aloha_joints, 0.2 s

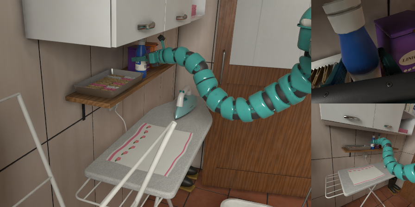R joints 32 15 -15 23 -3 -22 -18, 864 -383 1241, 97 -14 -21, -14 -99 -1, 61. Torso joints 774. Camera 272 985 1567, 32 -88 -35, -94 -35 4
[0.550, 0.270, -0.258, 0.406, -0.058, -0.378, -0.315, 0.56, 0.774]

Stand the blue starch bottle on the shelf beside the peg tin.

[0.530, 0.253, -0.255, 0.434, -0.057, -0.397, -0.339, 0.64, 0.774]
